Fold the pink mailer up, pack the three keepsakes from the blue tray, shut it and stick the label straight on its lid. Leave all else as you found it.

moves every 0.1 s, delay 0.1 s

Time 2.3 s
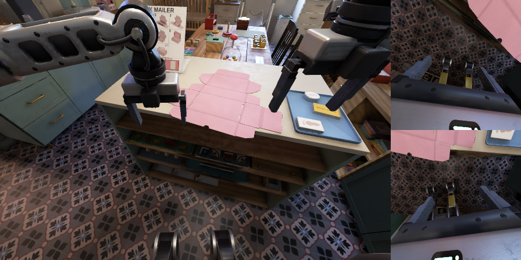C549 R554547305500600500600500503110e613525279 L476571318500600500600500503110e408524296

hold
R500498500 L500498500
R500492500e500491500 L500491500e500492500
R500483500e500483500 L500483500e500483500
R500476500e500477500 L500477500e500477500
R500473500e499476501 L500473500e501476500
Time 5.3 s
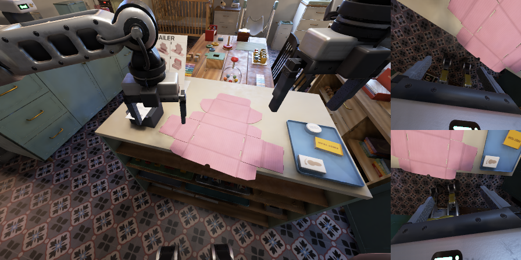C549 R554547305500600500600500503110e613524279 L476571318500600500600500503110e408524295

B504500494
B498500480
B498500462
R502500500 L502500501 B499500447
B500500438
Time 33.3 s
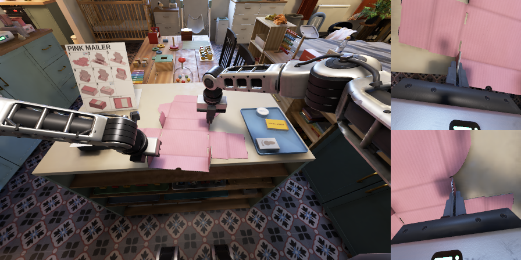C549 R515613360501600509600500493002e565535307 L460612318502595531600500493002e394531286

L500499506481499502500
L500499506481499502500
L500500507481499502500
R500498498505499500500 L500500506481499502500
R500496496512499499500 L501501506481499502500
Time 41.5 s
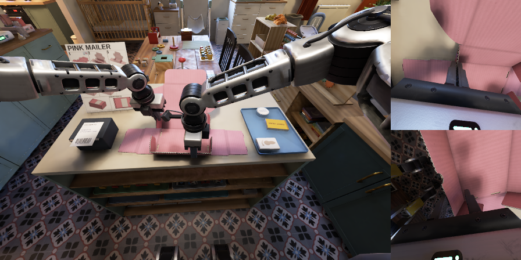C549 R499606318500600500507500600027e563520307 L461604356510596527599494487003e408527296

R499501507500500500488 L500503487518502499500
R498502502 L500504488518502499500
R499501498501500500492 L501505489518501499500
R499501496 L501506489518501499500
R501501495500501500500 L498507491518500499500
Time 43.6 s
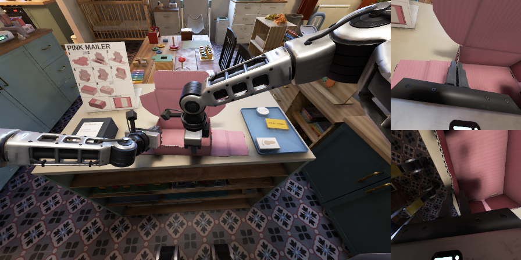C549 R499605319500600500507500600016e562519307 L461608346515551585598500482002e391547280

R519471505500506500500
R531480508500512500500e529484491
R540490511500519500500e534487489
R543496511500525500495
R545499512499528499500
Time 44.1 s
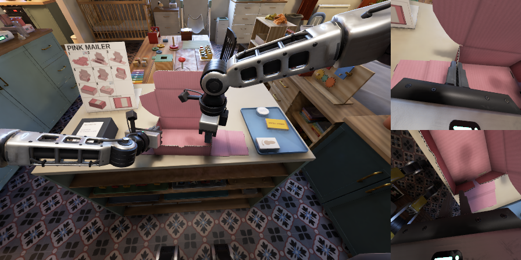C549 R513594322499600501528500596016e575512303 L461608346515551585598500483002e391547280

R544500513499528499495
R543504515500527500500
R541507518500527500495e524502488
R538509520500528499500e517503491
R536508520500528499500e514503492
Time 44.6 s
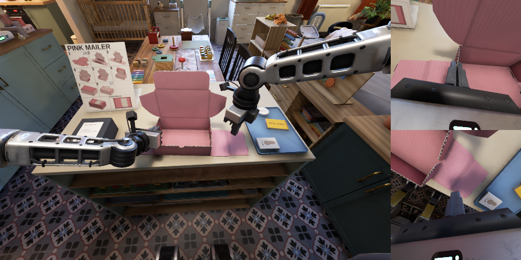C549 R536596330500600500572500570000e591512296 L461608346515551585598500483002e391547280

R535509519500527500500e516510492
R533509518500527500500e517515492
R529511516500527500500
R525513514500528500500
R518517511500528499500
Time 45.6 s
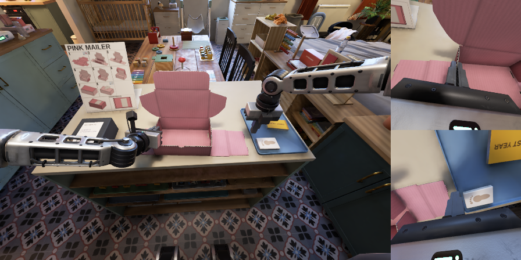C549 R559610343500600500600500496000e600523293 L461608346515551585598500483002e391547280

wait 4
R499500501
hold
hold
hold
L498507498502500500500
L499507498504500500500
hold
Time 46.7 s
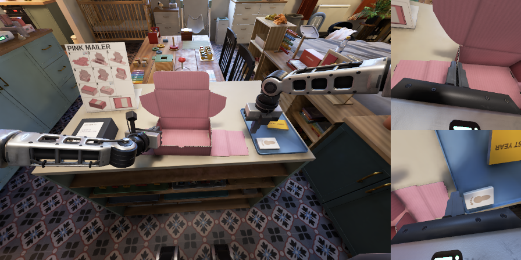C549 R559611343500600501600500496000e599523293 L461608346515550585598500483002e391547280

hold
L498509498
hold
R498498500500500500514
R492484498500500500506
R483471495500500500506e498483499
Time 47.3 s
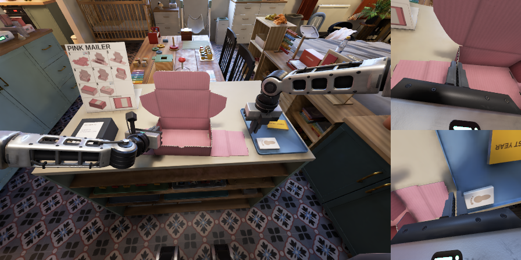C549 R558610343500600501600500496014e599523293 L461608346515549586598500482002e391548280

R471470490e492479502
R462479485501499500518
R456488484
R454493484501500500505
R453495484
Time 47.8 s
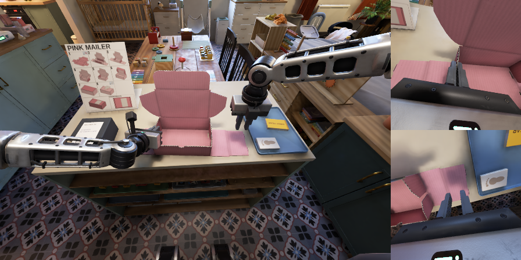C549 R540598336500600502600500497027e595515295 L461607346515549586598500482002e391548280

R454496484e472493513
R457499485500500500500e471494512
R460504488501500500500e471498511 Le502503501
R470514492501499501500
R481522496501499501500
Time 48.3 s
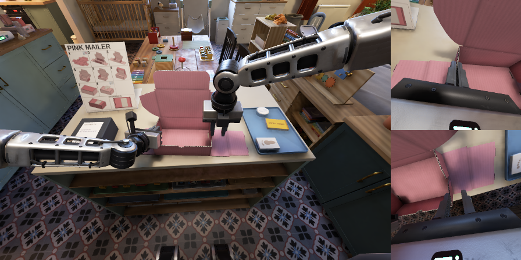C549 R517598329501600504600500497027e580512302 L461607346515549586598500483002e391547280

R491523499 L498507498501500501500
R497520501501500500474 L498505498500500501500
R500512501 L498503498499500501500
L498502499499500501500
hold
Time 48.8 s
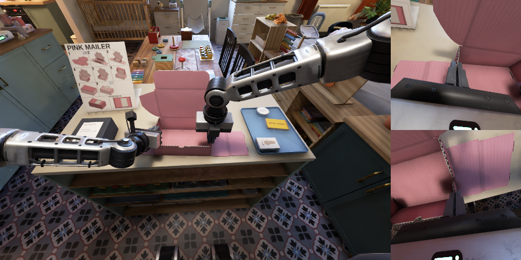C549 R514607328500600505600500497002e574518305 L461607345515550585598500483002e391546280

hold
R501502501497500500500
R501502502494500500500
R501503502493500500500
R500503502493500500500
R500502501495500500500 L499503500
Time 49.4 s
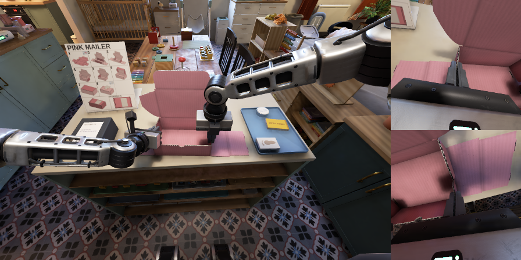C549 R514607329500600499600500497002e574520305 L461607345515550585598500482002e391546280

R500502500 L499504499
L499505499
R500501499499500500518 L499506499
hold
hold
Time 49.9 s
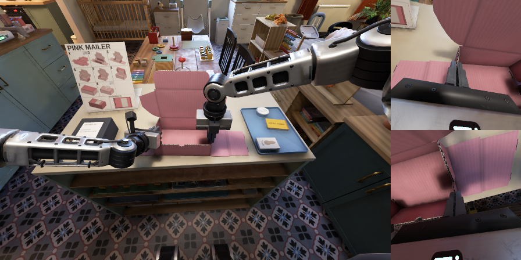C549 R514608329500600495600500497010e573521305 L461607345515550585598500482002e391546280

hold
R500497501
R503483503e505488497
R509469506e510480494
R521472512501500500500
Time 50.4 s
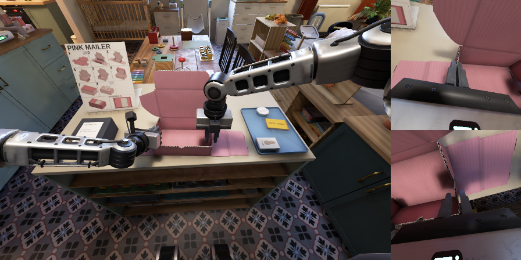C549 R515605329500600495600500497020e574520305 L461607345515550585598500482002e391546280

R535484517501500500503
R543496518
R546502516501500500487
R545507513e526503488
R544510512501500500491e523502488
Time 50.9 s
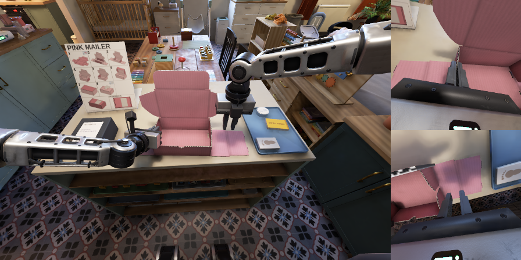C549 R533597337499600496600500497010e587516299 L461607345515550585598500482002e391546280

R541512512
R538515511501500499500
R530518511502500499500
R523521508
R515520506501500500500
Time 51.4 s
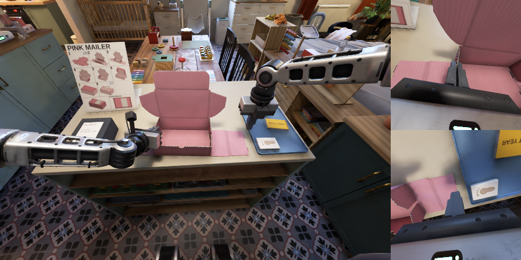C549 R553604342500600498600500497000e597520294 L460607345515550585598500482002e391546280

R508518503501500500500
R503511502
hold
hold
hold
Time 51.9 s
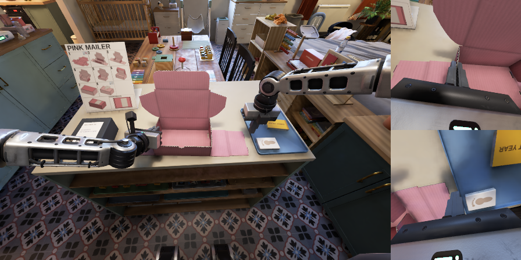C549 R558611344500600500600500497000e598524294 L461607345515550585598500482002e391546280

R492484496500500500514
R482469492501500500512e500479497
R471468488
R463478484501500500508
R457487483
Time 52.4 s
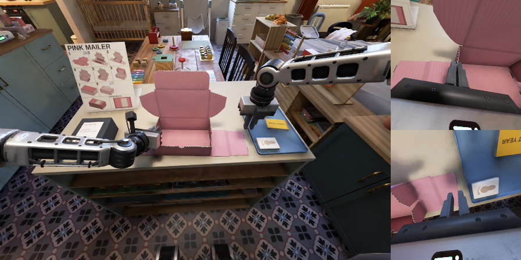C549 R549601340500600501600500497012e598518294 L461607346515550585598500482002e391546281

R455492483500500500514
R454493484500500500500e474492513
R456494485e473491512
R458497485501500500500
R460502487
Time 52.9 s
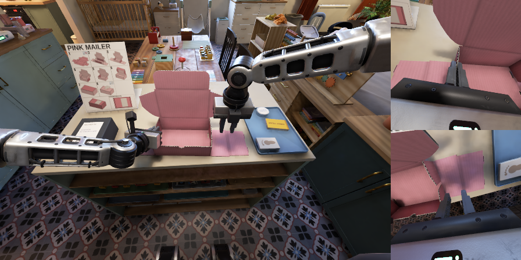C549 R525596331500600502600500497026e586513299 L461607345515550585598500482002e391546280

R469512491501499500500
R480522495 L498506499499499501500
R491525498 L499506499497499501500
R497521500501500500474 L499505498494500501500
R499512501 L499504498492500501500
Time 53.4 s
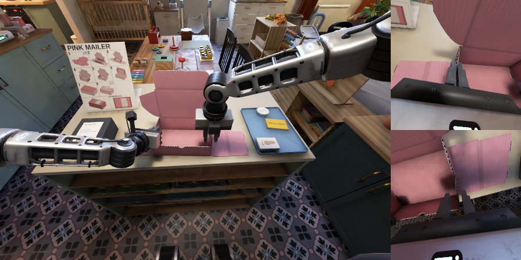C549 R514605327501600504600499498024e575517304 L461607345515551585599500483002e391546281

Re499499500 L499503497492500500500
R499502500500500501500
L500503498
R500503502497500500500
R500504503494500500500
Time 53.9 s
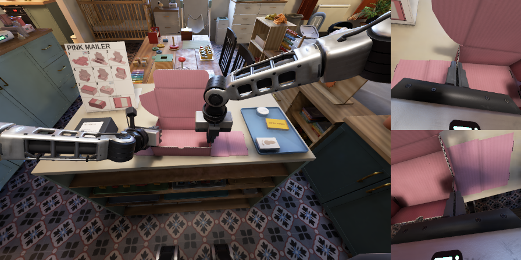C549 R514606328500600504600500498002e574518305 L460607345515557581599499483002e391544281

R500505504493501500500
R500505503494500500500
R500504502497500500500
hold
hold
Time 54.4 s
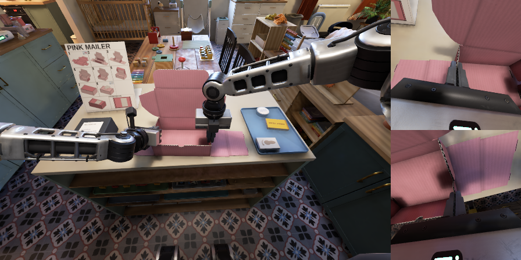C549 R514607329500600494600500498002e573521305 L460607345515557581599499483002e391544281

L500504497499500500500
L500506495
L500507495
L500508496
hold
hold
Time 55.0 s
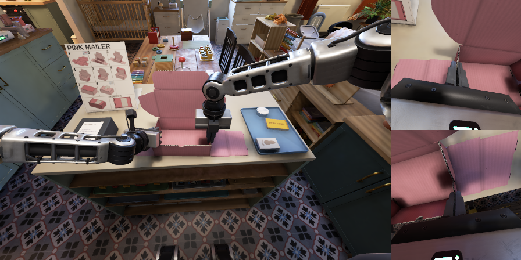C549 R514607329500600494600500498002e573521306 L460608345514555582599499483002e391545281

hold
R500503501500500500518 L500506498
hold
hold
hold
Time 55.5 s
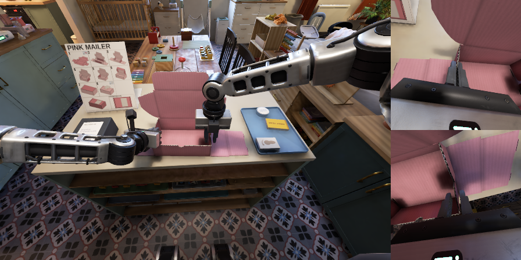C549 R514607329500600494600500498020e573522306 L460608344514556582599499483002e391545281

R502490501
R505474503
R514469507e515481493
R528478511501500500500e523485490
R540490515501500500503e530494488
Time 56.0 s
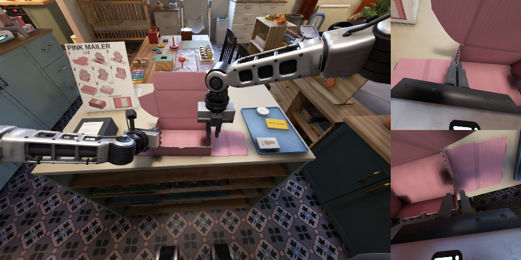C549 R516599330500600494600500498020e576517304 L460608344514556582599499483002e391545281

R545499516501500500500e531500487
R546504516501500500486e529503487
R546509515501500500500e527506487
R545512514501500500492e523506488
R541513512
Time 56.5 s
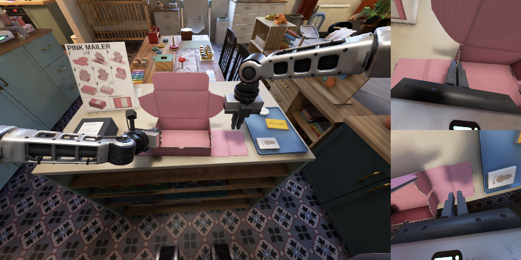C549 R539598338500600496600500498008e592517297 L460608344514556582599499483002e391545281

R534516510501500499500
R526521509502500499500
R518522508
R511520505501500500500
R506514503
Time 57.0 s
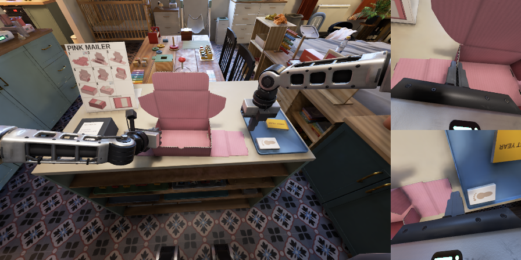C549 R556608343500600499600500498000e598522294 L460608344514556582599499483002e391545281

R502507501501501500500
hold
hold
hold
R492485497500499500514
